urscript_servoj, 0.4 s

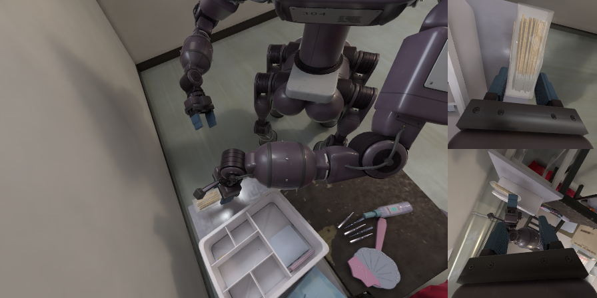R joints 1 38 16 131 81 -31 87, 500 -327 625, 70 54 -47, -70 40 -59, 56. L joints 96 15 -60 75 34 -73 30, 704 -189 556, 23 -26 -94, -70 -71 2, 51. Torso joints 15. Camera 876 -9 1217, -43 -31 -85, -36 92 -15
servoj([0.0090, 0.6671, 0.2865, 2.2809, 1.4188, -0.5461, 1.5174]) # right
rq_move(103) # right
servoj([1.6715, 0.2539, -1.0391, 1.3062, 0.6016, -1.2788, 0.5170]) # left
rq_move(116) # left
set_torso([0.015])

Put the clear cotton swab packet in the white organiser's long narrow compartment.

servoj([0.3043, 0.8345, 0.1677, 2.2455, 1.2406, -0.6618, 1.5204]) # right
servoj([1.6318, 0.3682, -0.9149, 1.5320, 0.7910, -1.3954, 0.5274]) # left
rq_move(130) # left
